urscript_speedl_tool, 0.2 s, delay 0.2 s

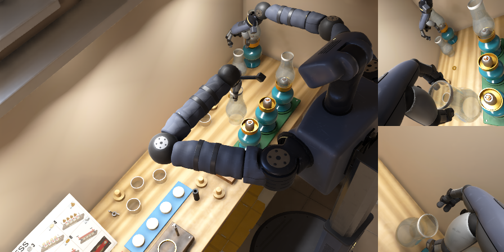R 96 1254 1409, 0 100 0, -95 0 31, 60, tips 14 9 124, 24 84 125, 6 84 125, -10 40 66, -22 39 60. L 53 1093 970, 0 100 0, -11 0 -99, 42, tips 15 -18 124, 24 -75 126, 6 -74 125, -10 -42 56, -22 -42 51. Base. Camera 1479, -9 79 60, 99 11 0

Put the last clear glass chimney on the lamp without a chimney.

speedl(in_tool([0.000, 0.000, 0.000, 0.00, 0.00, 0.00]), a=5) # right
rq_move(95) # right
set_thumb([0.000, 0.000, 0.000]) # right
set_index([0.000, 0.000, 0.000]) # right
set_middle([0.000, 0.000, 0.000]) # right
set_ring([0.000, 0.000, 0.000]) # right
set_little([0.000, 0.000, 0.000]) # right
speedl(in_tool([0.081, -0.011, -0.007, 0.00, -0.01, 0.07]), a=5) # left
rq_move(184) # left
set_thumb([0.000, 0.000, 0.000]) # left
set_index([0.000, 0.000, 0.000]) # left
set_middle([0.000, 0.000, 0.000]) # left
set_ring([0.000, 0.000, 0.000]) # left
set_little([0.000, 0.000, 0.000]) # left
set_base([0.000, 0.000, 0.00])
